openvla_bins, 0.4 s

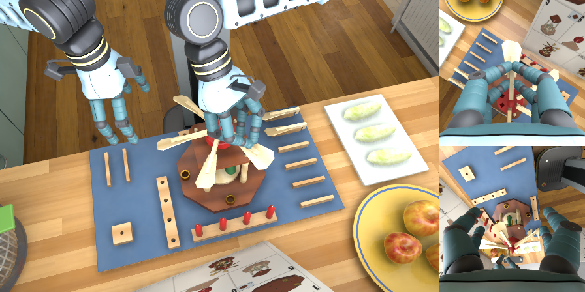R -163 -63 613, 18 51 84, 7 -86 51, 99, tips 19 -58 131, 19 58 131, -19 58 131, -19 -58 131. L 41 -15 594, 35 74 58, -68 62 -38, 0, tips 19 6 130, 19 -6 130, -19 -10 131, -19 9 131. Base. Camera 738, 0 -51 -86

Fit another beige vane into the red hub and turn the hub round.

128 128 128 128 128 128 226 128 128 128 128 128 128 128 128 128 128 128 128 128 129 129 128 128 128 1 128 128 128 128 128 128 128 128 128 128 128 128 128 128 128
